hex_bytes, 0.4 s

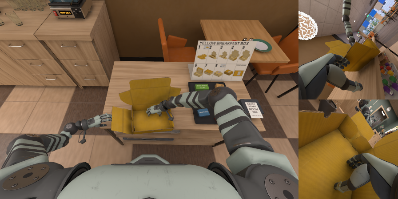R 36 800 337, -1 100 1, -100 -1 5, 63, tips 13 1 104, 18 77 106, 4 76 105, -11 77 102. L -261 746 266, 61 75 26, -69 66 -30, 63, tips 13 -1 105, 18 -75 105, 4 -78 105, -11 -79 102. Base. Head 0 60. Camera 1554, 0 87 50, 100 0 0

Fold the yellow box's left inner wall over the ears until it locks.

8008008008008008006FC8018007FD8037F67FC8037F27FD80080080086D52886C8D39539404DE8017FB7FE7FF7FB80A80182780080082A800800800800800800
